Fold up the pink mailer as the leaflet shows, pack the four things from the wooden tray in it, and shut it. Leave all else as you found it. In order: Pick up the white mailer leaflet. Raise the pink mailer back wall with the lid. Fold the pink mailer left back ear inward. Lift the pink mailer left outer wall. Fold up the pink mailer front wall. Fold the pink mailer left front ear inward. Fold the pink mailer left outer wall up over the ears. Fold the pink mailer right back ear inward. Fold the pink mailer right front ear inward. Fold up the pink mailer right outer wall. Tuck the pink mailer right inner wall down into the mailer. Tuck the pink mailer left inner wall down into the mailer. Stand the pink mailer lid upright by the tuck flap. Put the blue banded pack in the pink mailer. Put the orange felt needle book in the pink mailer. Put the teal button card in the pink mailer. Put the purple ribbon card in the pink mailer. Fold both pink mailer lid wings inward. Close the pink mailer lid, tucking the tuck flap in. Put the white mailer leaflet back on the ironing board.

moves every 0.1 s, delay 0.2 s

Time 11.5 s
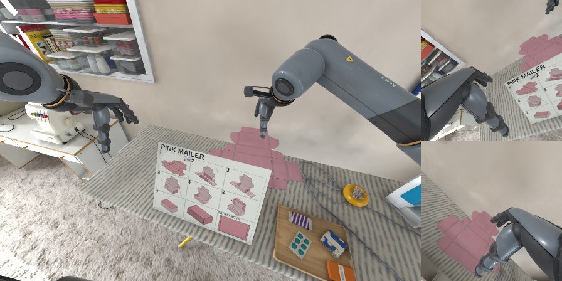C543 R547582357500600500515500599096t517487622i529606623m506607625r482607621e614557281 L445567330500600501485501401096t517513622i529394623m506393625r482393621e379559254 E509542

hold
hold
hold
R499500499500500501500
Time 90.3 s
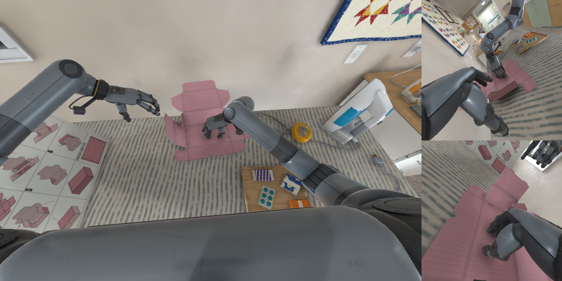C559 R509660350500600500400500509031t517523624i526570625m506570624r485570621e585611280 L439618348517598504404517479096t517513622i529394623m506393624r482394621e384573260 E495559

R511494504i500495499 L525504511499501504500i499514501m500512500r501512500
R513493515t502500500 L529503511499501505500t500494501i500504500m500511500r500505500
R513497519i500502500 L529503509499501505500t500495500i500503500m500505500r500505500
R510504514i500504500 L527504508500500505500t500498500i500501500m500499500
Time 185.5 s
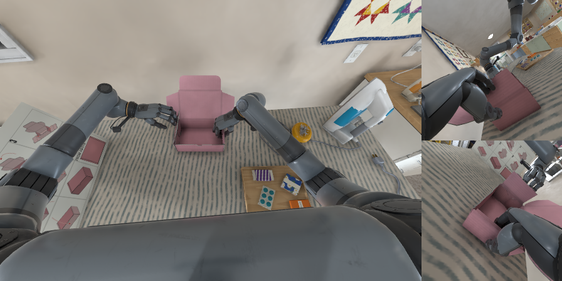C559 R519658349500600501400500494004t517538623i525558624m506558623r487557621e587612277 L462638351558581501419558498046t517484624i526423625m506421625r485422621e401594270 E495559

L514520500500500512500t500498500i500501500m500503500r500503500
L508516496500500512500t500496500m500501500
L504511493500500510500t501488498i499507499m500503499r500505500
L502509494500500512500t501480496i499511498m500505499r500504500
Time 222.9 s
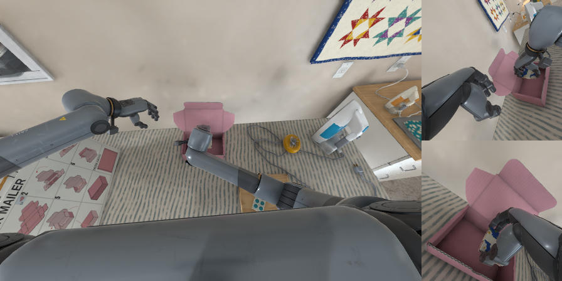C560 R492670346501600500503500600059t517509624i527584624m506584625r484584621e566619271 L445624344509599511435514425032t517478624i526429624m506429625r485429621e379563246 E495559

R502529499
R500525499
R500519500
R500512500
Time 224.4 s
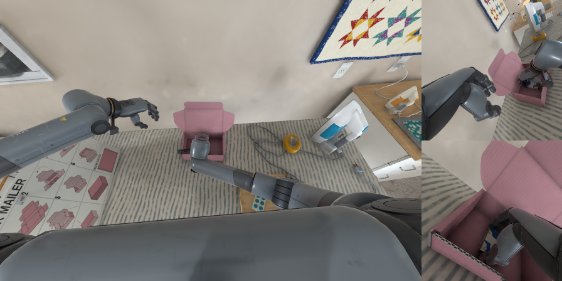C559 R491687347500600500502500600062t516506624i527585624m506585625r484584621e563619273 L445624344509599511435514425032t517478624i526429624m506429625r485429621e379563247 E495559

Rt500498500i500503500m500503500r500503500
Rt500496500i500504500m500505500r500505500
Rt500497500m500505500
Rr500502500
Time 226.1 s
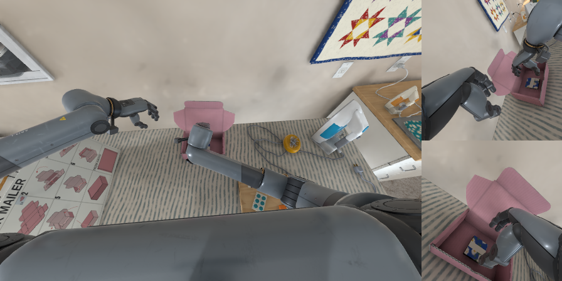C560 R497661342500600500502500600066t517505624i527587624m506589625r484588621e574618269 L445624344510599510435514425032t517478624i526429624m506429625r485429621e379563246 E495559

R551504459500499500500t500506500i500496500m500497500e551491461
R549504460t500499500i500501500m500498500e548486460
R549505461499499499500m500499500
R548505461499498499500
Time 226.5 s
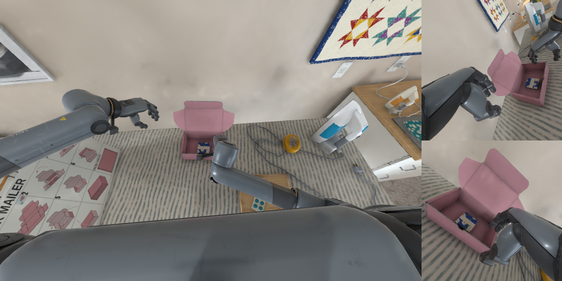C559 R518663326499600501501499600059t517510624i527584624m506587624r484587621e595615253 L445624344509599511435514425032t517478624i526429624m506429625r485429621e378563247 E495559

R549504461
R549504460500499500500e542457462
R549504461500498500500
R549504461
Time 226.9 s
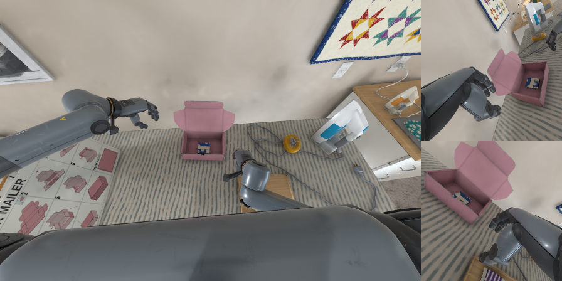C559 R540664308499600500499500600062t517508624i527586624m506587624r484587621e615600234 L445624344510599511435514425032t517478624i526429624m506429625r485429621e379563247 E495559

R549504462500499499500
R548504462500499499500e522439478
R548504461500499500500e516439484
R548505461500499500500e510443486
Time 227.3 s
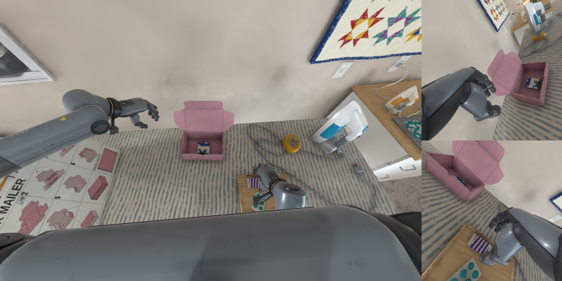C559 R561666291500600501497499600062t517508624i527586624m506587624r484587621e627575222 L445624344509599511435514425032t517478624i526429624m506429625r485429621e379563247 E495559

R547512463e503458485
R545523465499499499500e501475493
R535530473e502494504
R524532483e500510503
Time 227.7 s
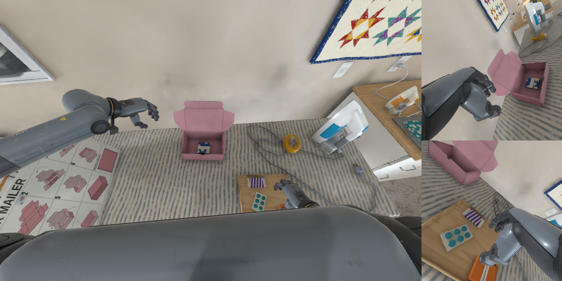C559 R581671275500600500495500600062t517508624i527586624m506587624r484587621e630556217 L445624344509599511435514425032t517478624i526429624m506429625r485429621e379563247 E495559

R513524492
R505511496
hold
hold
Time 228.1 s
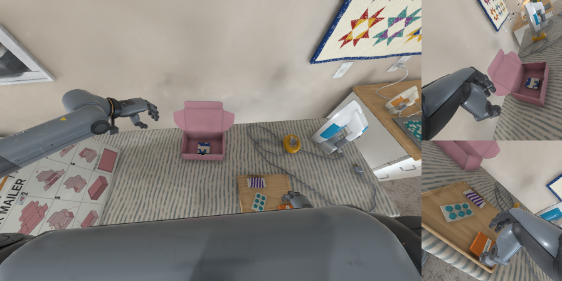C560 R587681270500600500495500600062t517508624i527586624m506587624r484587621e629560216 L445624344509599511435514425032t517478624i526429624m506429625r485429621e378563246 E495559

hold
hold
R500500501
R501500502
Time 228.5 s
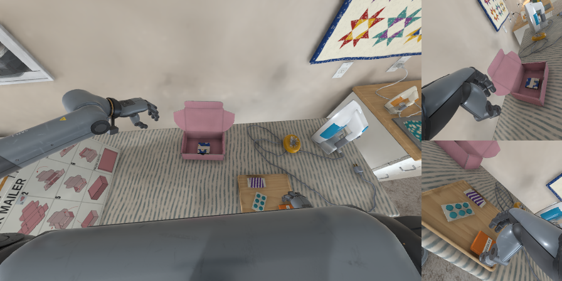C559 R588681270500600500495500600062t517508624i527586624m506587624r484587621e629560217 L445624344509599511435514425032t517478624i526429624m506429625r485429621e379563247 E495559

hold
hold
hold
R500501499
R500502497
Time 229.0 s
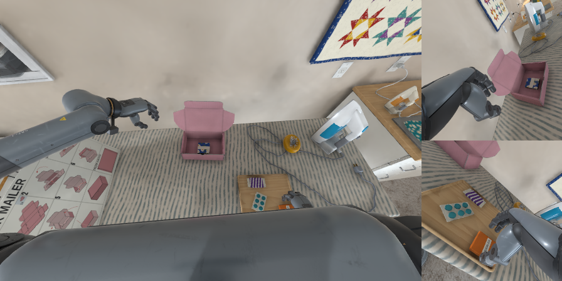C559 R588681270500600500495500600062t517508624i527586624m506587624r484587621e629560217 L445624344509599511435514425032t517478624i526429624m506429625r485429621e379563247 E495559

R499503496500501501500
R499504496
R500505498
R501505499
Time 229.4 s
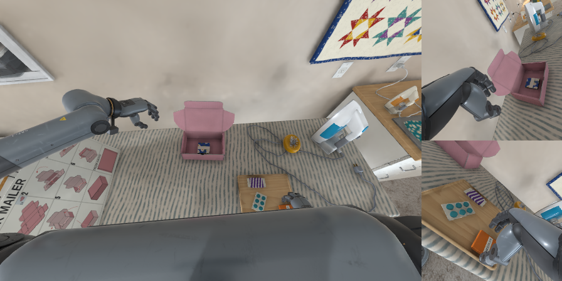C559 R587682269499600500496500600062t517508624i527586624m506587624r484587621e629561216 L445624344509599511435514425032t517478624i526429624m506429625r485429621e379563246 E495559

R500505500
R500506501
R500506500
R500505499
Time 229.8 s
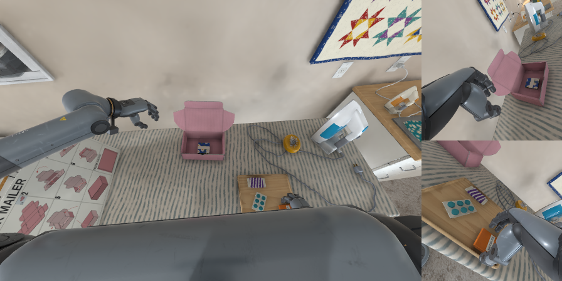C559 R588684269499600500496500600062t517508624i527586624m506587624r484587621e628563215 L445624344509599511435514425032t517478624i526429624m506429625r485429621e379563247 E495559

R500505500
R500504500
R500499500
hold
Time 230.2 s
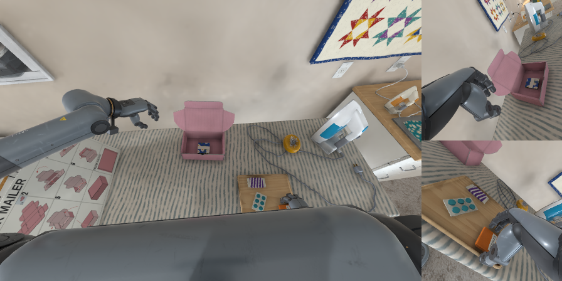C559 R588686269499600500496500600063t517507623i527586624m506587624r484587621e628565214 L445624344509599511435514425032t517478624i526429624m506429625r485429621e379563247 E495559

Rt500499500
hold
hold
Rt499500500
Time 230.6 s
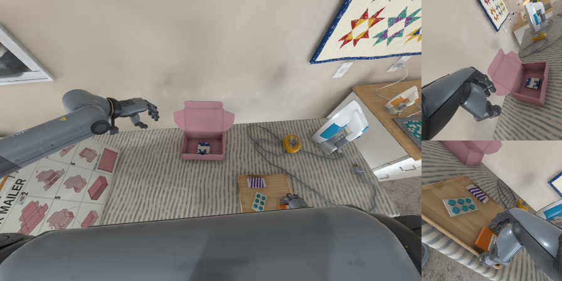C559 R588686269499600500496500600063t517507624i527586624m506587624r484587621e628565214 L445624344509599511435514425032t517478624i526429624m506429625r485429621e379563247 E495559

hold
R500500504
R500500507
R500500509
R500500509
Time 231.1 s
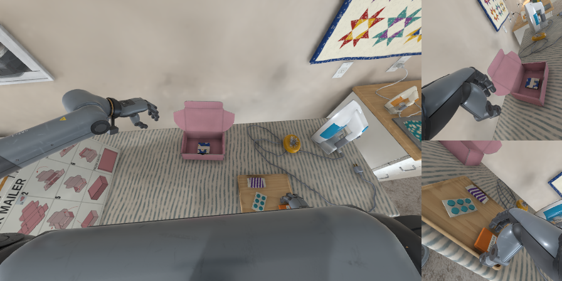C559 R588686270499600500496500600064t516506623i527586624m506587624r484587621e628565215 L445624344509599511435514425032t517478624i526429624m506429625r485429621e379563247 E495559

R499500509
R499500508t501503500
hold
Rt501504500
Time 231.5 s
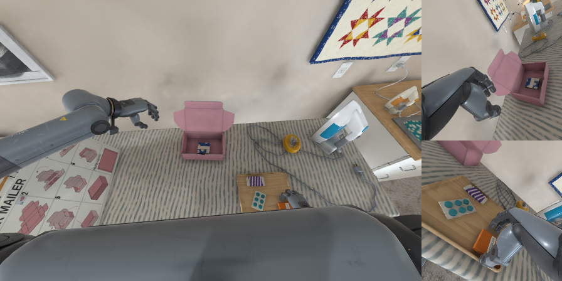C559 R587686274499600500496500600065t516505623i527586624m506587624r484587621e628566216 L445624344509599511435514425032t517478624i526429624m506429625r485429621e379563247 E495559

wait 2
Rt501504500
R500503500t502504501
R500505500
R500500500
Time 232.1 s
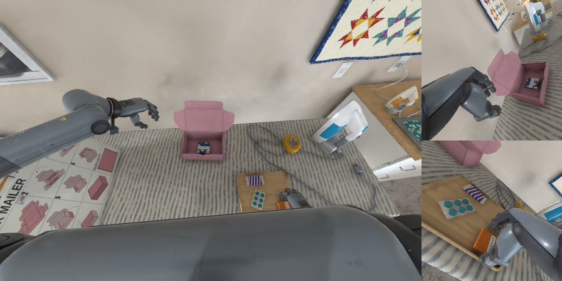C559 R587686274499600500496500600063t516506623i527586624m506587624r484587621e628567216 L445624344509599511435514425032t517478624i526429624m506429625r485429621e379563247 E495559

hold
hold
hold
hold
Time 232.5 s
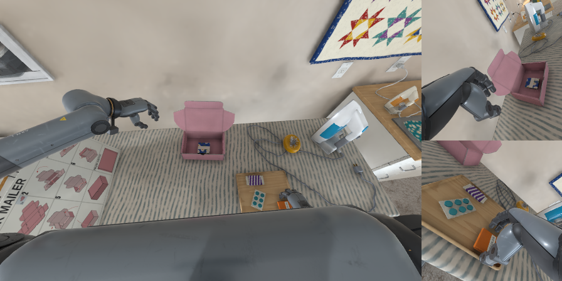C559 R587686274499600500495500600062t517507624i527586624m506587624r484587621e628566216 L445624344509599511435514425032t517478624i526429624m506429625r485429621e379563247 E495559

hold
R500501501
Rt500499499i500496500m500497500r500497500
Ri499491500m500492500r501492500
Rt500499500i499488500m500488500r501488500
R500501500t500502500i499494500m500492500r501492500
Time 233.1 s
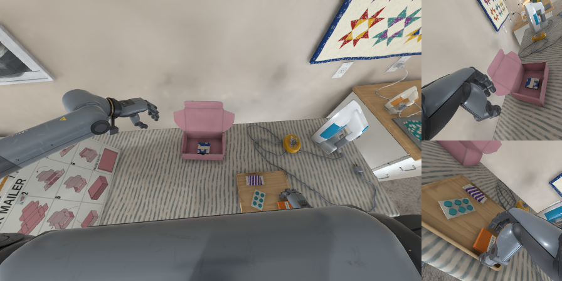C559 R587686274499600500496500600060t517506623i527582624m506583625r484583621e628567216 L445624344509599511435514425032t517478624i526429624m506429625r485429621e379563247 E495559

Rt500509500i500499500m500501500
Rt500515500i500498500m500502500r500498500
Rt501520499i500494499m500499499
Rt501519498
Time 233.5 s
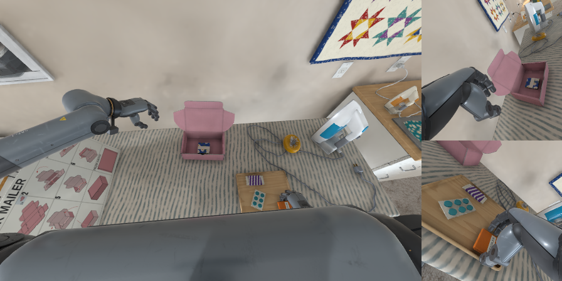C559 R587686274499600500496500600052t516509623i526576625m506578625r485575621e628567216 L445624344509599511435514425032t517478624i526429624m506429625r485429621e379563247 E495559

Rt502519498i499492499m500496499r500497499
R500497502
R500492502i499491499
R500487501t501513499i499492499m500496500
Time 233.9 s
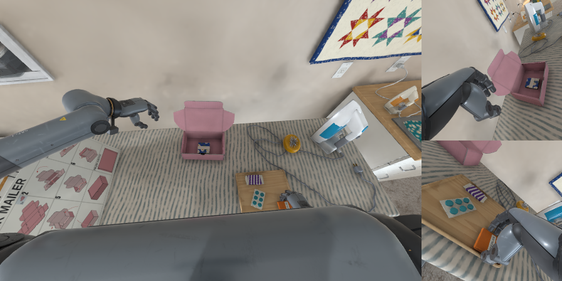C559 R587685274499600500496500600047t516513624i526576625m506577624r485574621e628566216 L445624344509599511435514425032t517478624i526429624m506429625r485429621e379563247 E495559

R499482500t500506499i500496499m500496500
R499479499t500504500i500498500m500495500
R500480499t499495501i500504501m500499501r500500501e507476515
R500489500e505486514
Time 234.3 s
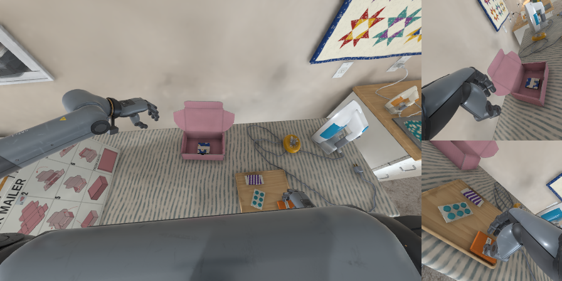C559 R587678274499600500496500600024t518528622i525567623m506571624r485572620e630559218 L445624344509599511435514425032t517478624i526429624m506429625r485429621e379563247 E495559

R500497501e501497504
R500500501e500500499
Ri500501500e500500499
hold
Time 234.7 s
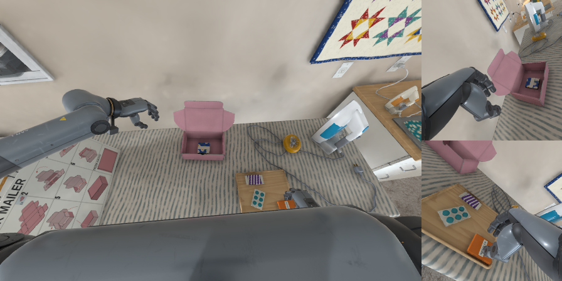C560 R587675274499600500496500600033t517522623i526571625m506572625r485572621e631555221 L445624344509599511435514425032t517478624i526429624m506429625r485429621e379563246 E495559

hold
hold
R500502500t500496500i500504500m500504500r500504500
R500504500t500490500i501509500m500510500r499509500
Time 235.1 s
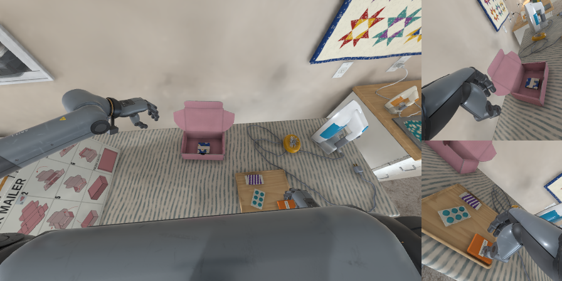C559 R587675274499600500496500600033t516522623i526572625m506572625r485572621e631555221 L445624344509599511435514425032t517478624i526429624m506429625r485429621e379563247 E495559

R500505499t500486500i501513500m500514500r499512500
R500505499i501510500r499510500
R500505499
R501505499
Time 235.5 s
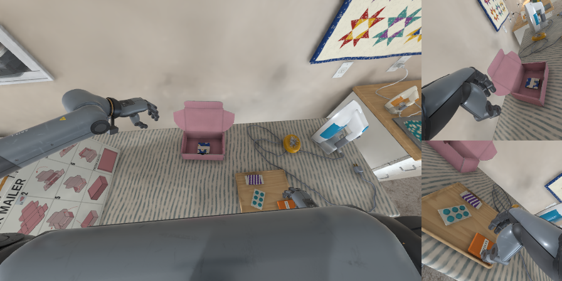C559 R587677274499600500496500600059t516509623i527584625m506585625r484584621e630557220 L445624344509599511435514425032t517478624i526429624m506429625r485429621e379563247 E495559

R501505499
R500505499
R500505499
R500504499
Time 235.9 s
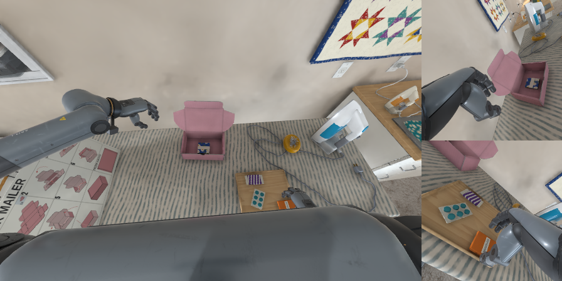C559 R588679274499600500496500600062t516507623i527586625m506586625r484586621e630559218 L445624344509599511435514425032t517478624i526429624m506429625r485429621e379563246 E495559

R500503500
R500501500
hold
hold
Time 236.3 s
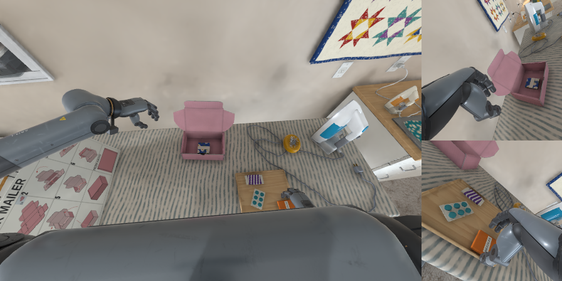C559 R588681273499600500496500600062t516507623i527586625m506586625r484586621e630561218 L445624344509599511435514425032t517478624i526429624m506429625r485429621e379563247 E495559

hold
R502501500500498499500
R503503499500496499500
R504504498500495500500
R503505499
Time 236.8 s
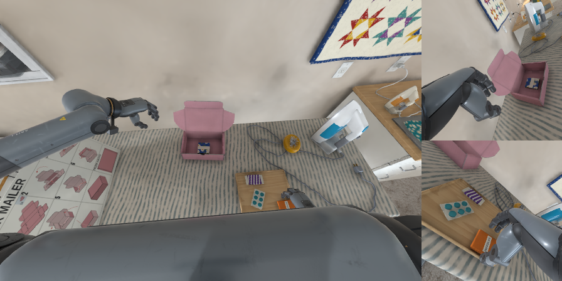C559 R588681273500600500493500600062t516507623i527586625m506586625r484586621e630561218 L445624344509599511435514425032t517478624i526429624m506429625r485429621e379563247 E495559

R501506499
R499506499
R500505500
R500505500
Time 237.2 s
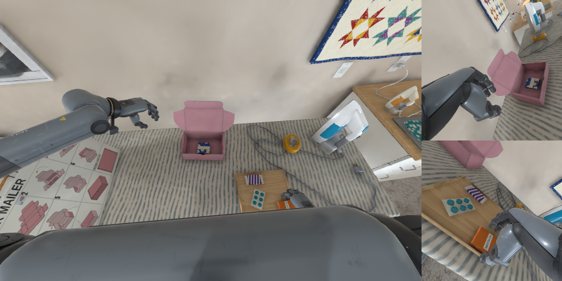C559 R589684273500600500490500599062t516507623i527586625m506586625r484586621e629562217 L445624344509599511435514425032t517478624i526429624m506429625r485429621e379563246 E495559

R500505500
R500506500
R500506500
R500505500
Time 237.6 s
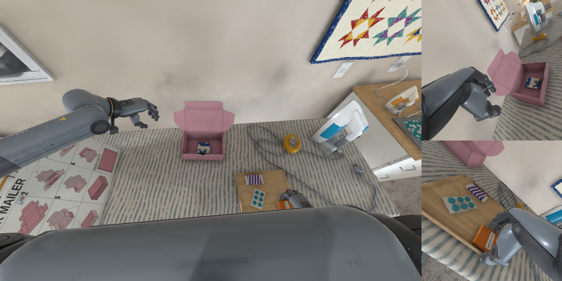C559 R589686273500600500490500600062t516507623i527586625m506586625r484586621e628565217 L445624344509599511435514425032t517478624i526429624m506429625r485429621e379563247 E495559

R500505500
R500500500
hold
hold
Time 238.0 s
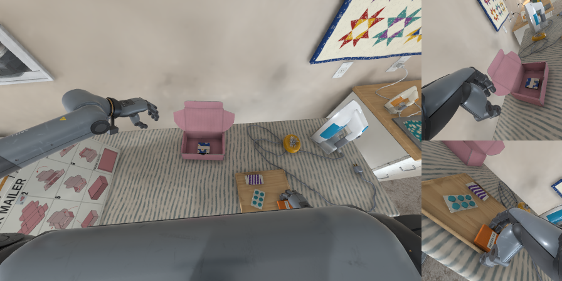C559 R589687273500600500490500599063t516506623i527586625m506586625r484586621e628566217 L445624344509599511435514425032t517478624i526429624m506429625r485429621e379563247 E495559

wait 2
Rt501501501
Rt501503501i500498500m500498500r500499500
Rt500502500i499492500m500493500r501493500
Rt500499500i499488500m500488500r501489500
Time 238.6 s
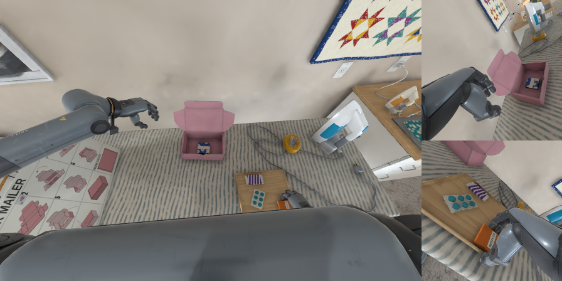C559 R589687273500600500490500600063t517506624i527586625m506586625r484586621e628566216 L445624344509599511435514425032t517478624i526429624m506429625r485429621e379563247 E495559

R500500500i499489500m500488500r501488500
Rt500505500i500501500m500502500r500497500
Rt500514500i500501500r500501500
Rt501521499i500498499m500504499r500503500
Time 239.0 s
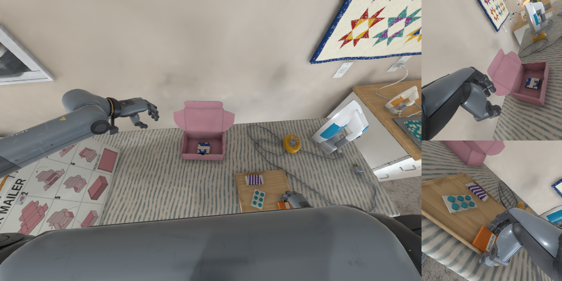C560 R589687273500600500490500600056t517504624i526577625m506577625r485575622e628566216 L445624344509599511435514425032t517478624i526429624m506429625r485429621e379563246 E495559

R500496500t501517499i500495499m500499499r500499499
R500492501t501516498i499490499m500494499r500496499
R500487501t501515498i499489499m500493499r500497499
R499483501t501515498i499488499m500493500
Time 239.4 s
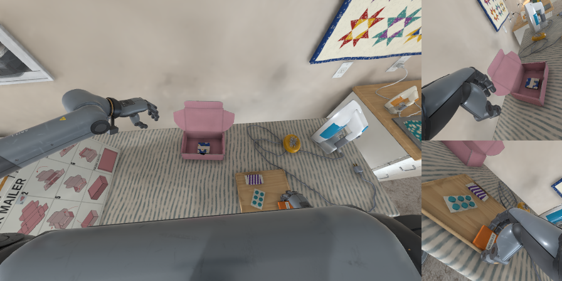C559 R589685273500600500490500599049t517514624i526579624m506580624r485578621e629564217 L445624344509599511435514425032t517478624i526429624m506429625r485429621e379563247 E495559

R500480500t501516498m500495500r500498500
R500479500t501511498i499492499m500494500e507475516
R499485500t499495502i500504501m500500501e505483517
Rt499492502m500500501r500497500e502493506
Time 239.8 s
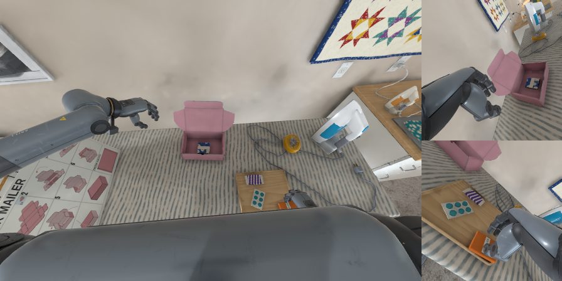C559 R589677273500600500490500600024t518529622i525567623m506572624r485576621e631555221 L445624344509599511435514425032t517478624i526429624m506429625r485429621e379563247 E495559

Rr500497500
hold
Rt500497500i500502500m500502500r500501500
R500502500t500492500i501508500m500508500r499507500
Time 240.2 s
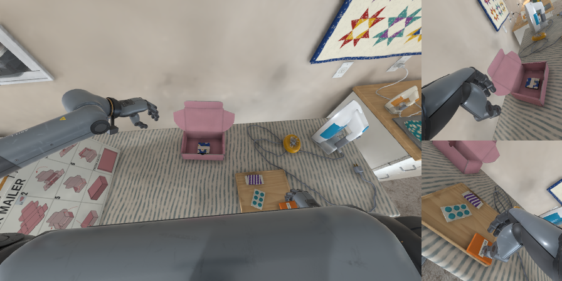C560 R589675273500600500490500600034t517522623i526572625m506572625r485573621e631553222 L445624344509599511435514425032t517478624i526429624m506429625r485429621e379563246 E495559

R500504500t500487500i501513500m500513500r499513500
R500505500t500488500i501511500m500511500r499511500
R500505500
R500504500
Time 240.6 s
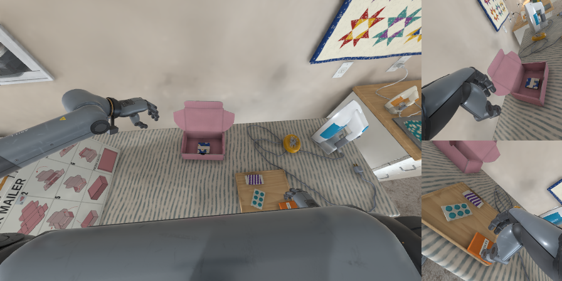C559 R589677273500600500490500600057t517510624i527584625m506584625r484584621e631555222 L445624344509599511435514425032t517478624i526429624m506429625r485429621e379563246 E495559

R500504499i500501500r500501500
R500505499
R500505500
R501505500
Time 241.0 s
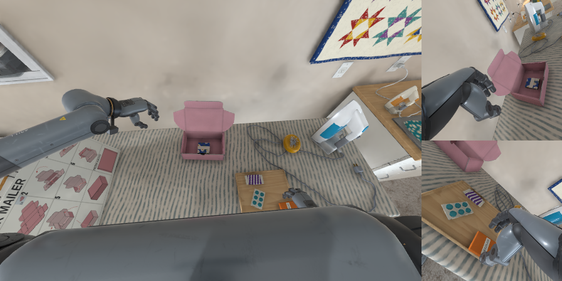C559 R589679273500600500490500600062t517507624i527586625m506586625r484586621e631557220 L445624344509599511435514425032t517478624i526429624m506429625r485429621e379563247 E495559

R500504500
R500503500
hold
hold
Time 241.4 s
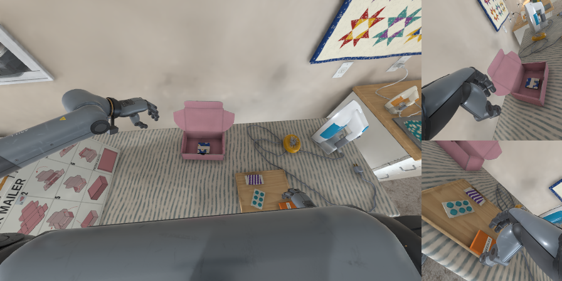C559 R589681273500600500490500600063t517507623i527586625m506586625r484586621e630559219 L445624344509599511435514425032t517478624i526429624m506429625r485429621e379563246 E495559

hold
R501500499
R502502498500499500500
R504504498500498500500
R503505499
R501505500
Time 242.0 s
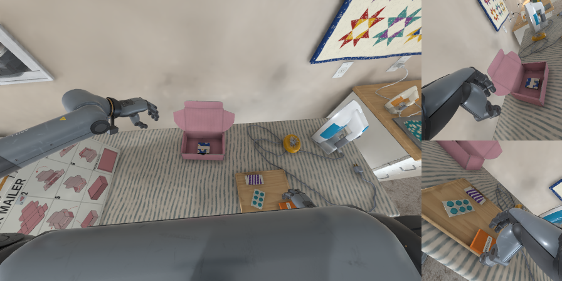C559 R589681272500600500489500599063t517507623i527586625m506586625r484586621e630559219 L445624344509599511435514425032t517478624i526429624m506429625r485429621e379563246 E495559

R500505500
R499505500
R500505500
R500506500
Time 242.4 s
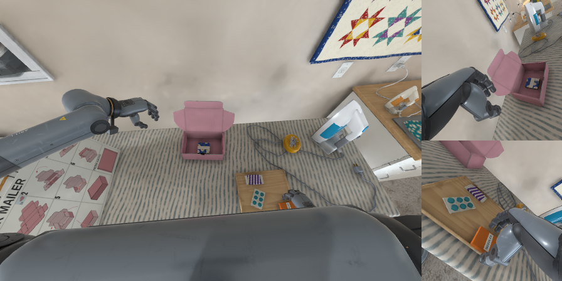C559 R590684272500600500488500599063t517507623i527586625m506586625r484586621e630562219 L445624344509599511435514425032t517478624i526429624m506429625r485429621e379563247 E495559

R500506500
R500505500
R500505500
R500506500
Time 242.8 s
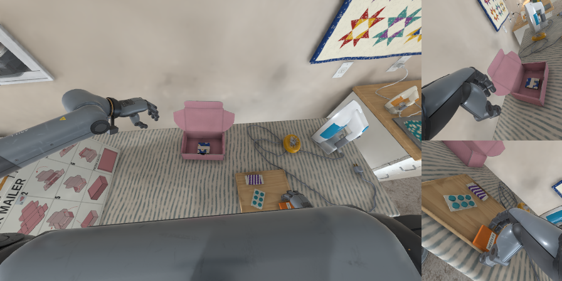C559 R590686272500600500488500599063t517507623i527586625m506586625r484586621e629564218 L445624344509599511435514425032t517478624i526429624m506429625r485429621e379563247 E495559

R500500500
hold
R500500500m500501500
hold
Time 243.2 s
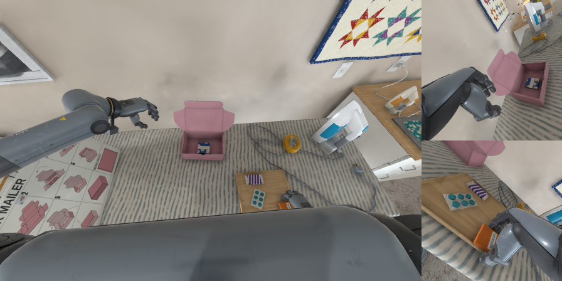C559 R590687272500600500488500599063t517507623i527586625m506586625r484586621e629565218 L445624344509599511435514425032t517478624i526429624m506429625r485429621e379563247 E495559

hold
hold
hold
R500502500
R500503500t500503500i500497500m500497500r500497500
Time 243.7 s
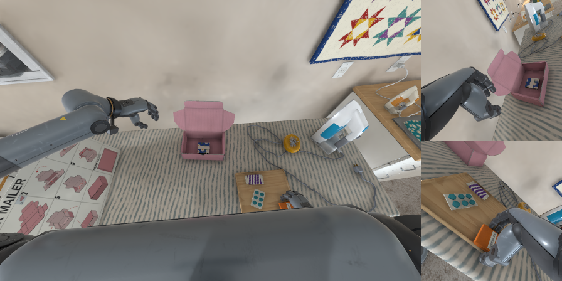C559 R590687272500600500488500599063t517507623i527586625m506587625r484586621e629565217 L445624344509599511435514425032t517478624i526429624m506429625r485429621e379563247 E495559

Rt500509500i499492500m500492500r501492500
Rt500512500i499488500m500488500r501488500
Rt500499500i499488500m500488500r501489500
Rt501503500i500499500m500503500r500499500
